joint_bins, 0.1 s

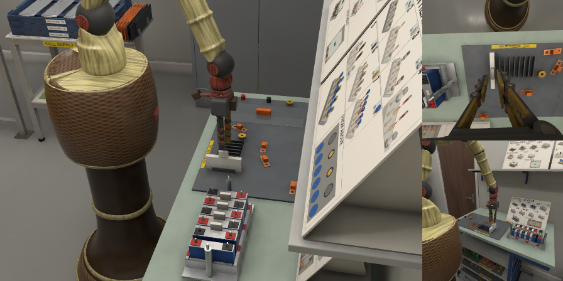R joints 25 16 40 97 0 27 -22, 482 -210 134, -1 0 -100, 5 100 0, 22. Torso joints 407. Base. Camera 707 -1544 1136, -16 79 -59, 99 16 -4

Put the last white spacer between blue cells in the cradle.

128 131 129 127 128 125 128 43 128 128 128 128
